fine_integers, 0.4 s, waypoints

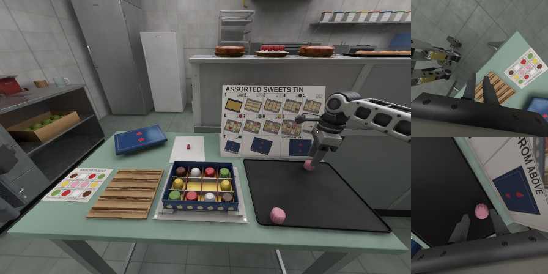R 494 -443 918, 0 1 -100, 88 -47 0, 46. L 308 310 1032, 0 0 -100, 94 34 0, 16. Base. Camera 129 -9 1268, 84 -9 -54, -10 -99 0
49375,-44277,91796,-26885,-16141,-68,4646,30786,31014,103168,17977,25708,-23,1591,0,0,0

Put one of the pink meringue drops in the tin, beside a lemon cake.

49438,-44589,91418,-26947,-16239,-82,4646,30786,31046,103184,17914,25778,12,1591,-15,-9,1
